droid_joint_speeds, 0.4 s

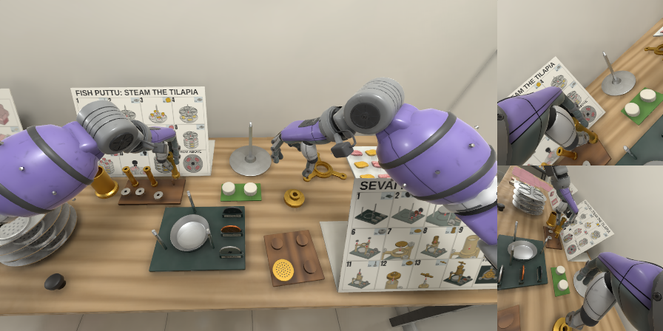R joints 52 40 -40 112 61 -76 -1, 451 -102 233, 0 0 -100, 64 76 0, 60, tips 15 10 124, 24 85 125, 7 85 125, -10 40 66. L joints 52 50 -48 108 41 -69 37, 497 203 191, 1 1 -100, -98 17 0, 8, tips 15 -34 124, 24 -55 126, 6 -58 126, -11 -43 56. Torso joints 527. Base. Head 0 48. Camera 98 0 621, 67 0 -74, 0 -100 0

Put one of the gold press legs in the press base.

[0.00, 0.00, 0.00, 0.00, 0.00, 0.00, 0.00, 0.38, 0.000, 0.000, 0.000, 0.000, 0.000, 0.000, 0.000, 0.000, 0.000, 0.000, 0.000, 0.000, -0.09, 0.02, -0.05, 0.36, -0.08, -0.12, 0.15, 1.00, 0.000, 0.000, 0.000, 0.000, 0.000, 0.000, 0.000, 0.000, 0.000, 0.000, 0.000, 0.000, 0.000, 0.000, 0.000, 0.000, 0.00, 0.00]
